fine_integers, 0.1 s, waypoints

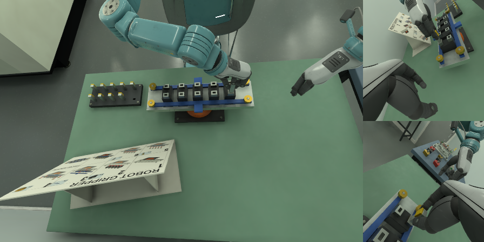R 537 63 168, 1 0 -100, 0 100 0, 2, tips 16 34 124, 16 57 126, 7 45 63. L 560 264 172, 0 0 -100, -50 86 0, 24, tips 16 -20 124, 15 -74 125, 6 -44 74. Base. Camera 850 -27 678, -36 -13 -92, -2 99 -13
53673,6299,16849,-58,31351,67,169,1625,3436,12440,1635,5697,12574,683,4514,6312,56012,26405,17248,8190,-30301,-7,2369,1551,-1998,12414,1544,-7354,12497,626,-4379,7387,0,0,0

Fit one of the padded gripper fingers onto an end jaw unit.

53674,6297,16797,51,31358,55,501,1619,3155,12450,1624,5914,12517,681,4519,6307,56006,26414,17221,8230,-30283,20,2401,1537,-2004,12414,1493,-7394,12492,617,-4403,7433,-5,20,6
